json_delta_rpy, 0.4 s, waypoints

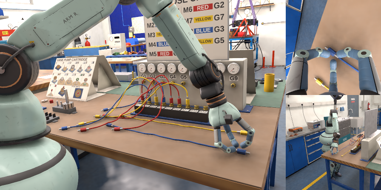R 367 -457 814, -3 -41 -91, 4 91 -41, 20, tips 0 -18 132, 16 9 132, -16 9 132. Base. Camera -315 -592 1179, 80 55 -25, 55 -83 -9

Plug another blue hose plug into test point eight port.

{"arm": {"position": {"x": -0.5, "y": -0.9, "z": -11.0}, "rotation": {"roll": -0.1, "pitch": 0.0, "yaw": 0.0}, "thumb": {"thumb_x": 0.0, "thumb_y": 0.0, "thumb_z": 1.4}, "index": {"index_x": 0.9, "index_y": -0.4, "index_z": 0.4}, "middle": {"middle_x": 0.0, "middle_y": 0.1, "middle_z": -0.1}}}
